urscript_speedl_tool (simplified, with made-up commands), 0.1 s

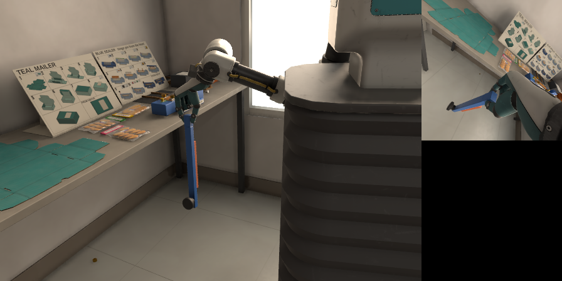R -84 346 1014, 0 100 0, -86 0 51, 5, tips 15 34 123, 16 62 125, 7 45 63, -10 43 56, -22 42 51. Base. Camera 1277, -2 38 92, 100 5 0

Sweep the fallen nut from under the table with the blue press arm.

speedl(in_tool([-0.002, 0.000, 0.028, 0.00, 0.00, 0.00]), a=5)
rq_move(255)
set_thumb([0.000, 0.000, 0.000])
set_index([0.000, 0.000, 0.000])
set_middle([0.000, 0.000, 0.000])
set_ring([0.000, 0.000, 0.000])
set_little([0.000, 0.000, 0.000])
set_base([0.000, 0.000, 0.00])
